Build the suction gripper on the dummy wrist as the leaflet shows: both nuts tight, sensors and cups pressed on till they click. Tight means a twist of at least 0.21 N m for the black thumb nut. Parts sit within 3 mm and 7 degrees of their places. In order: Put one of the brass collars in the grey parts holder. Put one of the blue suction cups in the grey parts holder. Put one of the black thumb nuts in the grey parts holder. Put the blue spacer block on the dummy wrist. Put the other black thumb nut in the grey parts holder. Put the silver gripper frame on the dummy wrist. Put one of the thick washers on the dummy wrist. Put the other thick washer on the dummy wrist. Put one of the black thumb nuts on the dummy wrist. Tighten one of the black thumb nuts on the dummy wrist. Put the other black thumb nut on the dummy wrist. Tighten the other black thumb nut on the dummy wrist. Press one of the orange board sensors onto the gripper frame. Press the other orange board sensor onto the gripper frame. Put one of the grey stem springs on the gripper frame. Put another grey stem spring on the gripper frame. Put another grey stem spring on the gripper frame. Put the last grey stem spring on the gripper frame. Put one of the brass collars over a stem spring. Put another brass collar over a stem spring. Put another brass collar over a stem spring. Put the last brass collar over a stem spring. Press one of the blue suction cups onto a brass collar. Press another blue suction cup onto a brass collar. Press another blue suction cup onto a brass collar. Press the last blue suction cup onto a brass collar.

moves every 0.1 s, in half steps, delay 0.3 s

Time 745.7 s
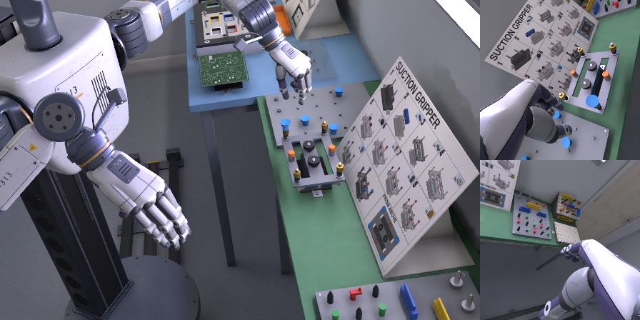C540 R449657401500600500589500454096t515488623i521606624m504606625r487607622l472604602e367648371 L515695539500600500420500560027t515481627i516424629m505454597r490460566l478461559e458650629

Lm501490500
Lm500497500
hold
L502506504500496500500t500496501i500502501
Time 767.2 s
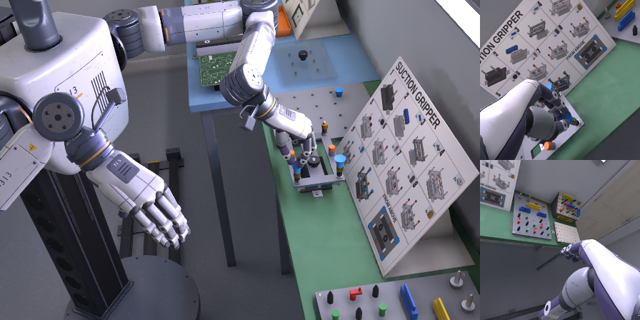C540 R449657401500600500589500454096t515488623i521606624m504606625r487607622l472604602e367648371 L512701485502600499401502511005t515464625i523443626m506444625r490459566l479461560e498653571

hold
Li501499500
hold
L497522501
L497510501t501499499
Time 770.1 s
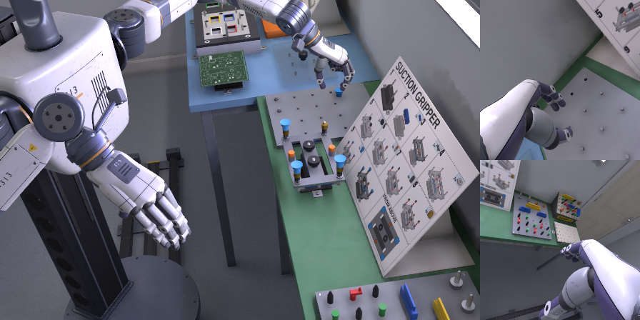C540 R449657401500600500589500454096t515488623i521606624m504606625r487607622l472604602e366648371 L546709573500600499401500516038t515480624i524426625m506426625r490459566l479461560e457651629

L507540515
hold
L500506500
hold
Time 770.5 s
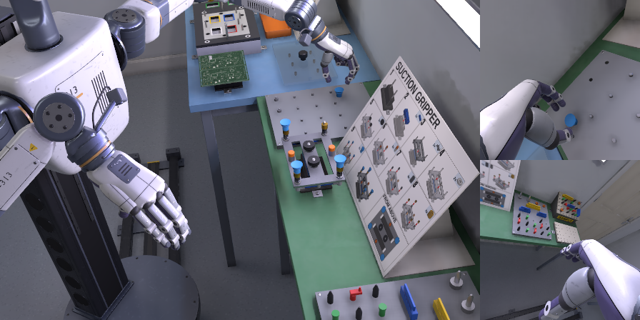C540 R449657401500600500589500454096t515488623i521606624m504606625r487607622l472604602e366648371 L551716587500600499401500517038t515480624i524426625m506426625r490459566l479461560e455650630

hold
L502516501
L503530499
L503534499
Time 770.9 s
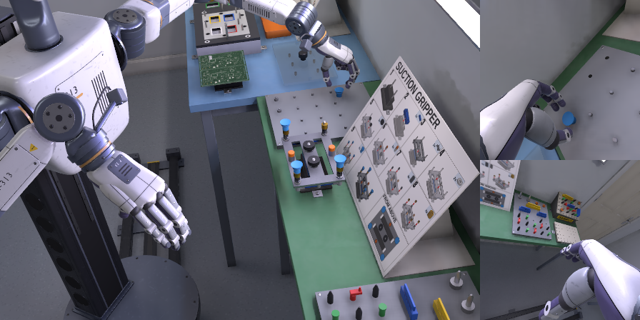C540 R449657401500600500589500454096t515488623i521606624m504606625r487607622l472604602e367648371 L551719588500600500401500517038t515480624i524426625m506426625r490459566l479461560e456651630

L500528500502500501500
L500516500
hold
hold
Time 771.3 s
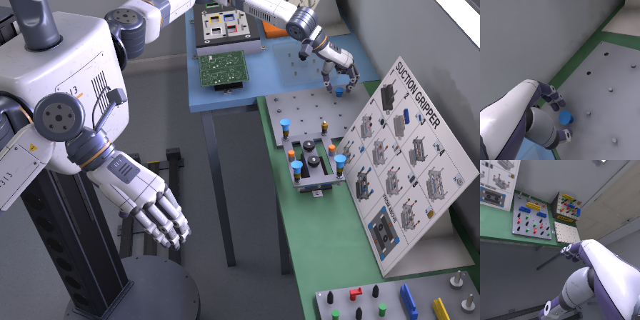C540 R449657401500600500589500454096t515488623i521606624m504606625r487607622l472604602e367648371 L551723588500600500401500517038t515480624i524426625m506426625r490459566l479461560e457651629

Lt500493500i500506500m500506500
Lt500487500i500512500m500512500
Lt500488500i500512500m500512500
Lt500497499i500501499m500502499l500500499
Lt501492497i499503499m500504498r500500498l500500498
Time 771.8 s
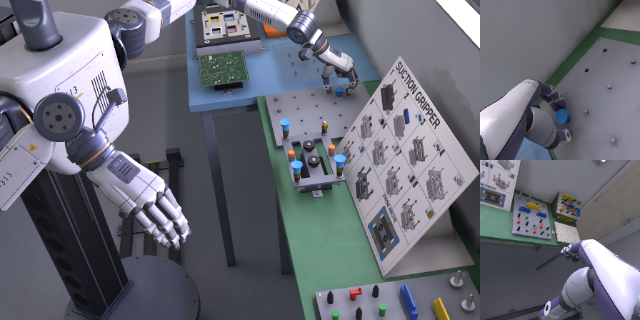C540 R449657401500600500589500454096t515488623i521606624m504606625r487607622l472604602e367648371 L551725588500600501401500517036t515479624i524428625m506427625r490459566l479461560e458652629

Lt502484495i499507498m500506497r500500497l501500497
Lt502481494i499510498m499509497
Lt502483495i499510497r500500497l501499497
Lt501490497i499507498m500504499r500500497
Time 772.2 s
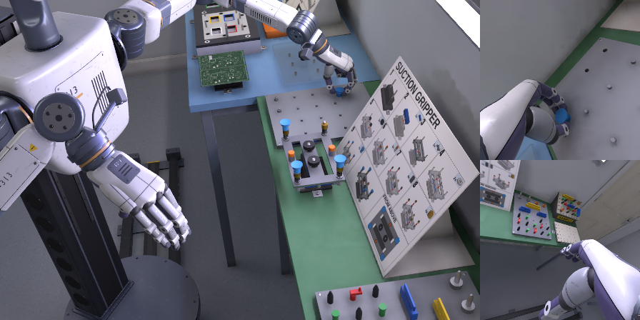C540 R449657401500600500589500454096t515488623i521606624m504606625r487607622l472604602e367648371 L551725588500600501401500517017t515468624i524436625m506437625r490459566l478461559e458652629

L500496500l500500498
L500492500r500500497l500500498
L500482500l500500498
L500478500
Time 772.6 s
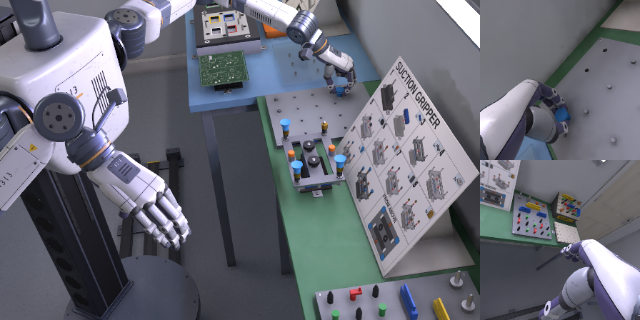C540 R449657401500600500589500454096t515488623i521606624m504606625r487607622l472604602e367648371 L551725588500600501401500517013t515465623i524436625m506439624r490459562l479460555e458652629

L500482500r499499497l500499498
hold
hold
hold
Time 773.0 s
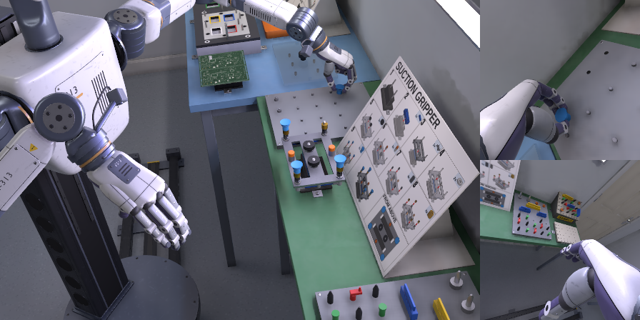C540 R449657401500600500589500454096t515488623i521606624m504606625r487607622l472604602e367648371 L551722588500600501401500517013t515466623i524436625m506439625r491460559l479460553e457651629

L493488478i498508498r500499499l500499499
L486476454498500499500
L479466425499498497500
L473466409499498497500
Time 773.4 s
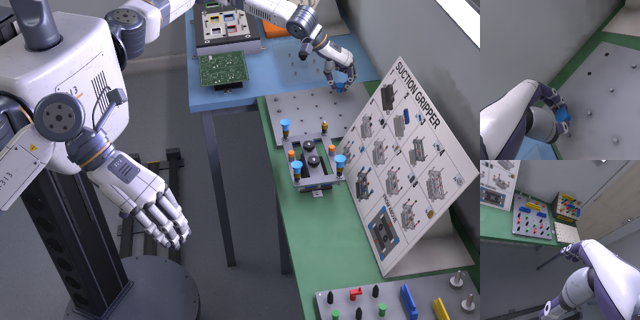C540 R449657401500600500589500454096t515488623i521606624m504606625r487607622l472604602e367648371 L551721588500600501401500517013t515466623i524436625m506439625r490459557l478459552e457651629

L468464394499498497500
L467466395499498497500t501488496i499509497m500505498r500499499
L467464393501498496500t501486496i499510497
L467466393501498496500t501484494i499511496m499506497
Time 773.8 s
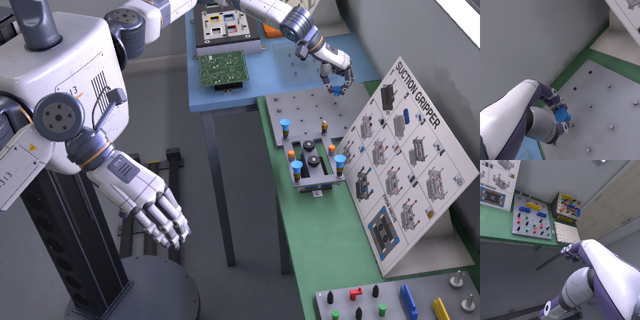C540 R449657401500600500589500454096t515488623i521606624m504606625r487607622l472604602e367648371 L547715572502600500401502516013t515466623i523436625m506439625r490458556l478458551e458651629

L466464390498498496500
L467466393499496497500t502483494i498511496m499507497e556508453
L470468402499496497500m500507498e555504451
L473474411499498497500e552504448
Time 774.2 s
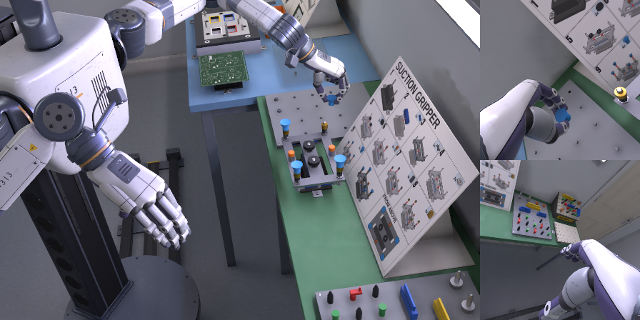C540 R449657401500600500589500454096t515488623i521606624m504606625r487607622l472604602e367648371 L540708551505600500401505514012t514466623i524437625m506439624r490457556l478458551e465653624

L479490435e536502464
L488504460e525506471
L494508484e511502488
L497506493500500500500e505506493
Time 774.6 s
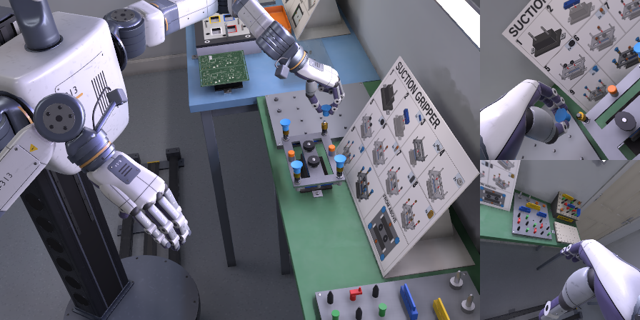C540 R449657401500600500589500454096t515488623i521606624m504606625r487607622l472604602e367648371 L534702532507600499401507512012t514466623i524437625m506440625r490457556l478458551e475655615

hold
hold
hold
L502500501
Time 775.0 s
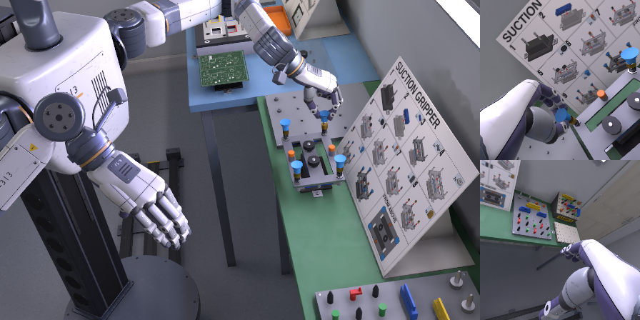C540 R449657401500600500589500454096t515488623i521606624m504606625r487607622l472604602e367648371 L533703528507600500401507512012t514466623i524437625m506440625r490457556l478458551e478655611

L503500502
L502508504t504484495
L501514503t503488496i498508498m500505498
L500512500t501496499i499503499m500502499
Lt499501500i500499500m500498500
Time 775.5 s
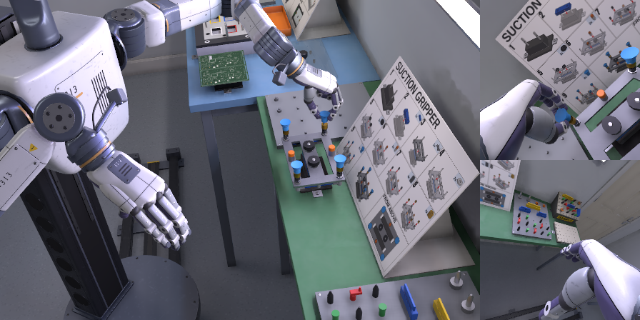C540 R449657401500600500589500454096t515488623i521606624m504606625r487607622l472604602e366648371 L533703528507600500401507512012t514466623i524437625m506440625r490457556l478458551e478656611

Lt499503500i500497500m500496500
Lt499504500i500495500m500494500
Lt500513500i500488500m500487500r500501504l500502504
Li500492500l500501503
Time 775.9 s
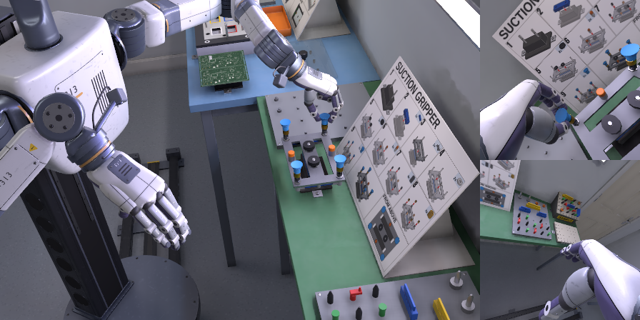C540 R449657401500600500589500454096t515488623i521606624m504606625r487607622l472604602e366648371 L533705529507600500401507512014t515467624i524436625m506439624r490457556l478458551e478656611

Lt501508500m500493501r500502507l501502506
Lr500501503l501500503
Lr500500502l500500503
L500498500r500500502l500500502
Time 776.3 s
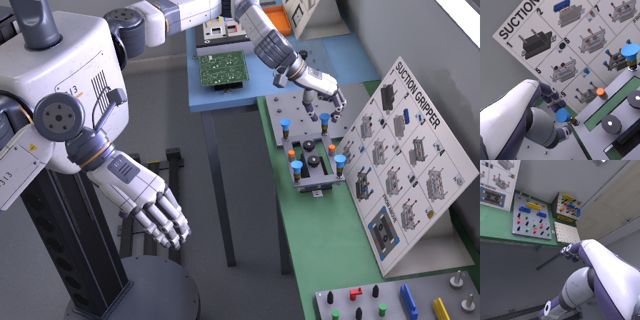C540 R449657401500600500589500454096t515488623i521606624m504606625r487607622l472604602e366648371 L533705529507600500401507512036t514478624i524426625m506428625r490458559l478460553e478656611

L500482500500500507500
L501466498500500514500t500495501i500505501m500506500r500501504l501501502
L502470497t500489501i500511501m500512500
Lt500489500i500512500m500512500
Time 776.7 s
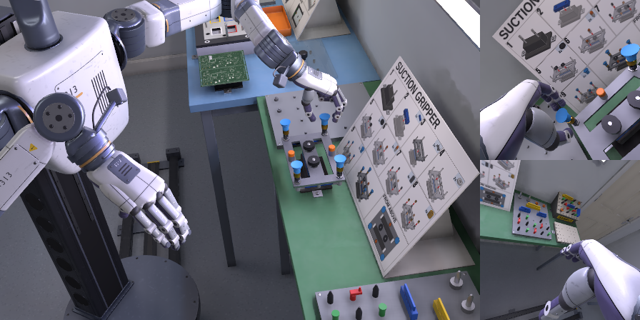C540 R449657401500600500589500454096t515488623i521606624m504606625r487607622l472604602e366648371 L533705529507600500401507512040t515481624i524426625m506426625r490459563l478460557e478656611

L500500500t500488500i500510500m500512500
Lt500495499i500508499m500506499
Lt500496500m500504500
Lt500498499m500502499
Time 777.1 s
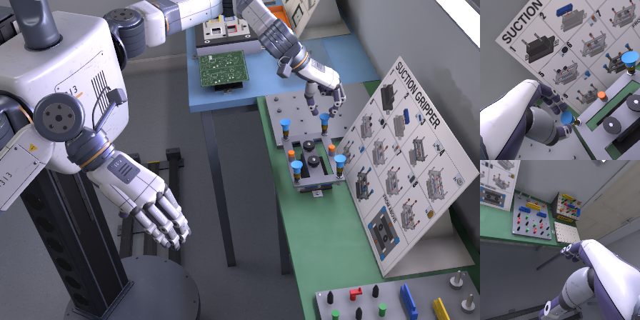C540 R449657401500600500589500454096t515488623i521606624m504606625r487607622l472604602e366648371 L533700528501600500401501512021t515472625i524435626m506436626r490460566l479461559e479655610

Lt500493498i499504499m500504499r500499498l500500499
Lt500498500i499501500m500501500r500500499l500500501
Lt500494498i499503499m500503499r500500498l500500499
Lt500502500i500499500m500499500r500500501l500500501
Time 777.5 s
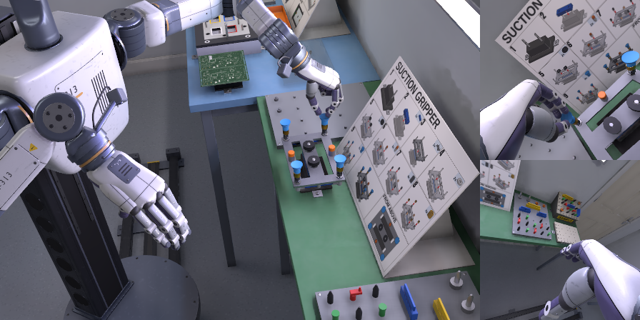C540 R449657401500600500589500454096t515488623i521606624m504606625r487607622l472604602e366648371 L533700528501600500401501512008t515465624i524443625m506443625r490460566l479461559e479655610

Lt500502501i501498501m500498501
hold
hold
L500506500502500501500
L498510499
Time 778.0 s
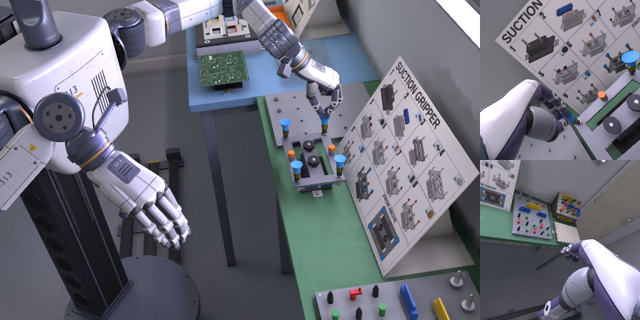C540 R449657401500600500589500454096t515488623i521606624m504606625r487607622l472604602e366648371 L533700528501600500401501512003t515462623i523444625m506444625r490460566l479461560e479655610

L498516499
L497520501501500503500
L499528502
L497532501i500500499m501500500
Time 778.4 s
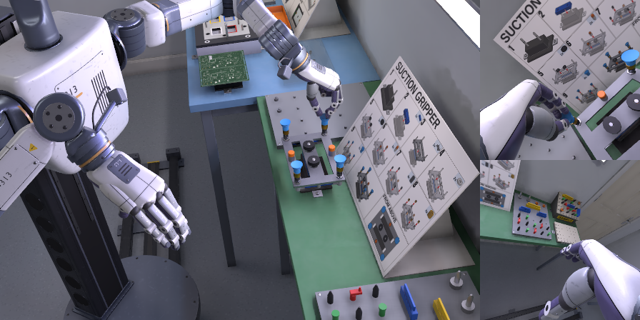C540 R449657401500600500589500454096t515488623i521606624m504606625r487607622l472604602e366648371 L533701528501600500401500512006t515464624i524443626m506443626r490460566l479461560e479655610

L497532501
hold
Lm500498501
Li500499501
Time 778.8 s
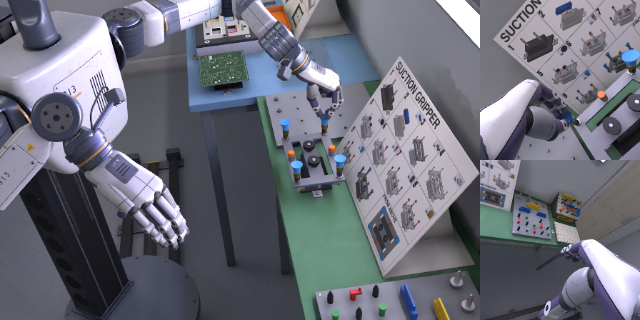C540 R449657401500600500589500454096t515488623i521606624m504606625r487607622l472604602e366648371 L533701528501600499401502512005t515464624i524443625m506444625r490460566l479461560e479655610

Lt500499500
L497522501t501498500i500497501
L497508501t501494498i500499500m500501500r500500499l500500499
L495492504502506504500t501492498i500501500r500500497l501500497
L487474508501514503500t501495498i500501500
L478460514500524500500
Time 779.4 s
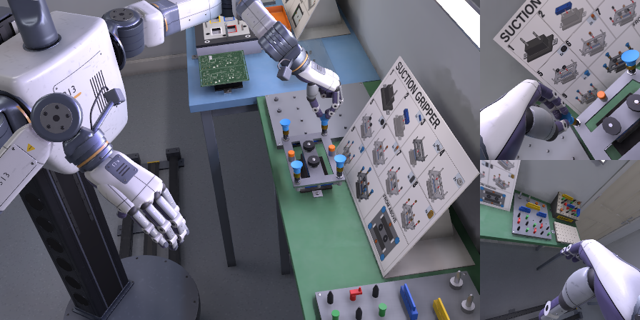C540 R449657401500600500589500454096t515488623i521606624m504606625r487607622l472604602e366648371 L533702528501600500401501512005t514464624i523443625m506444624r490460566l479461560e479655610

L465460520500534500500t500503500i500499500m500499500r500500501l500500501
L459468525500540500500t499513502i500492501m500490501r500500502
L456472528500542500500t499515502i500490501m500488501l500500502
L456474528500542500500t500515502i500489501m500487501r500500502
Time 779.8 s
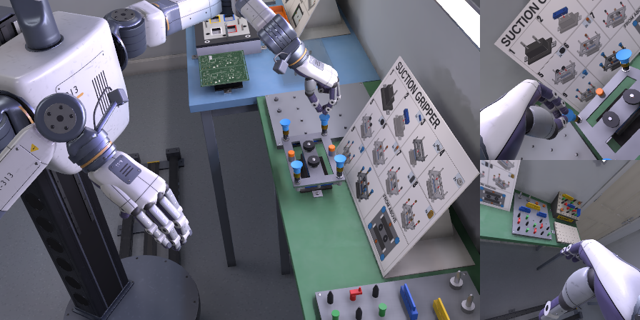C540 R450657401500600500589500454096t515488623i521606624m504606625r487607622l472604602e366648371 L531697530500600500402499520000t516457622i523444625m506445624r490460563l479461557e477654613

L456474526499542502500t500513500i500489500m500489500
L456474526499542502500t500509500i500492500m500492500
L456474526499540502500t500513500i500488500m500488500
L456476526500540500500t500507500i500493500m500493500
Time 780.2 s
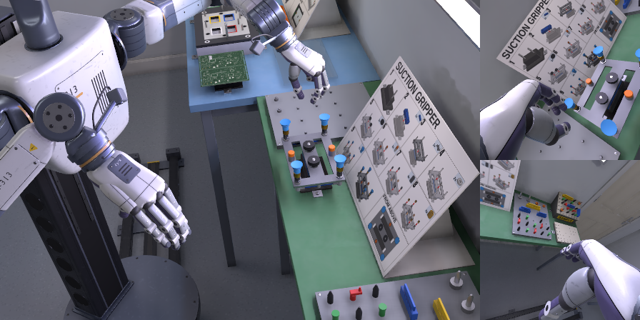C540 R449657401500600500589500454096t515488623i521606624m504606625r487607622l472604602e366648371 L523692535500600501412500547023t515472624i523434626m506434625r490460565l479461559e467651622

L458474527500540500500t500514500i500486500m500486500
L466480521499532502500
L482488512499518502500
hold
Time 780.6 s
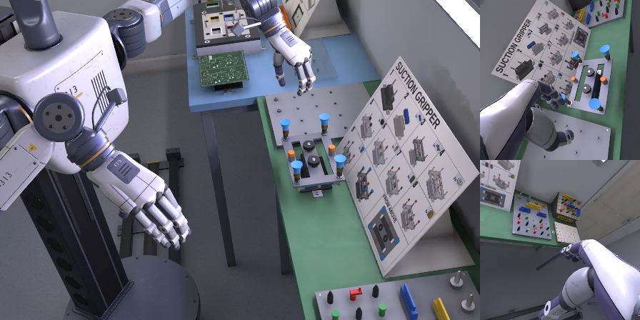C540 R449657401500600500589500454096t515488623i521606624m504606625r487607622l472604602e366648371 L514686540500600500428500570049t515485624i523421626m506421625r490460566l479461559e457649629

hold
Lt500501500
hold
hold
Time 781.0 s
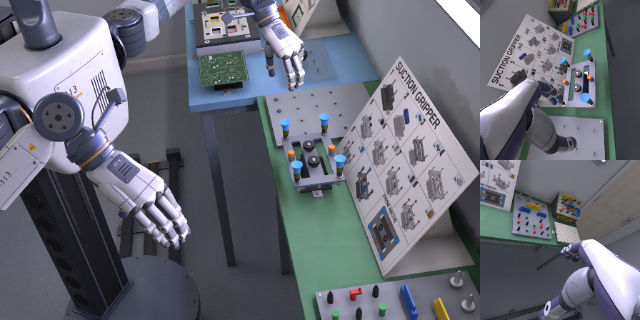C540 R449657401500600500589500454096t515488623i521606624m504606625r487607622l472604602e366648371 L509683543500600500440500580069t515495624i523411626m506411625r490460566l479461559e453648632

hold
hold
hold
hold
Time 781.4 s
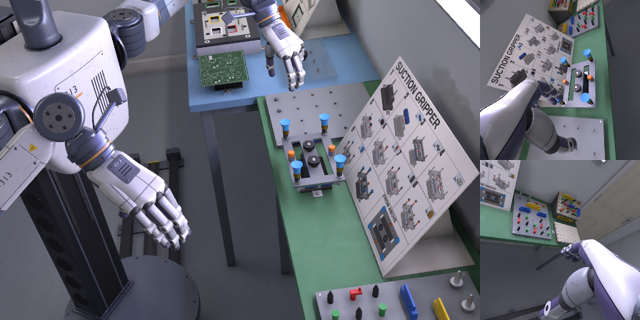C540 R449657401500600500589500454096t515488623i521606624m504606625r487607622l472604602e366648371 L509683543500600500440500580070t515496624i523411626m506411625r490460566l479461559e453648632

hold
hold
hold
hold
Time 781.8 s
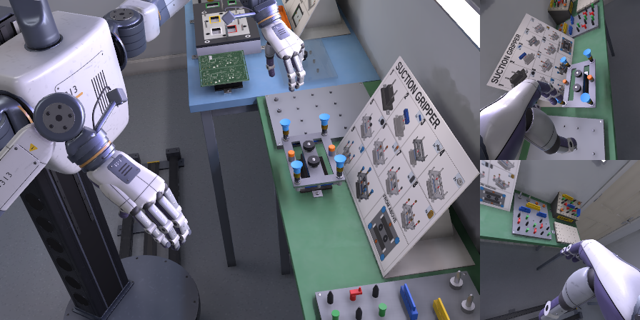C540 R449657401500600500589500454096t515488623i521606624m504606625r487607622l472604602e366648371 L509683543500600500439500580070t515496624i523411626m506411625r490460566l479461559e453648632

done
